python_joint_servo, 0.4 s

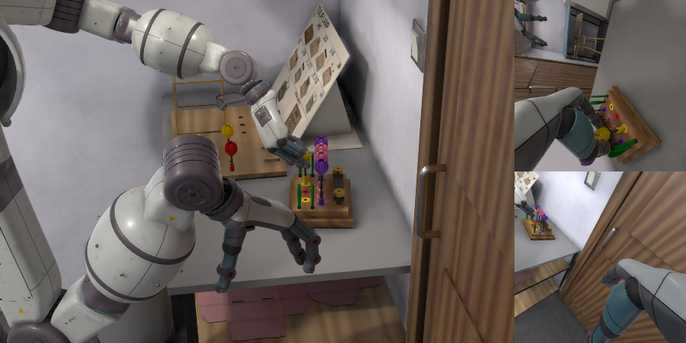R joints 16 1 38 140 21 -114 -25, 418 -406 257, 0 0 -100, 100 0 0, 119, tips 21 -13 152, 30 130 154, 6 130 155. L joints 74 45 -86 86 101 -31 -105, 771 132 116, 68 -13 -72, 35 92 17, 12, tips 22 -35 153, 23 -78 155, 9 -56 79. Torso joints 554. Base. Camera -42 -1424 1068, 36 80 -49, 90 -42 -3
right.servo_j([0.283, 0.019, 0.665, 2.451, 0.370, -1.992, -0.428])
right.gripper.move(0.119)
right.move_thumb(0.021, -0.013, 0.152)
right.move_index(0.030, 0.130, 0.154)
right.move_middle(0.006, 0.130, 0.155)
left.servo_j([1.283, 0.779, -1.508, 1.497, 1.758, -0.542, -1.837])
left.gripper.move(0.012)
left.move_thumb(0.022, -0.035, 0.153)
left.move_index(0.023, -0.078, 0.155)
left.move_middle(0.009, -0.056, 0.079)
torso.move(0.554)
base.move(0.000, 0.000, 0.000)

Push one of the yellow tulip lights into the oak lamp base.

left.servo_j([1.286, 0.766, -1.513, 1.479, 1.757, -0.559, -1.830])
left.gripper.move(0.000)
left.move_thumb(0.022, -0.044, 0.151)
left.move_index(0.025, -0.068, 0.152)
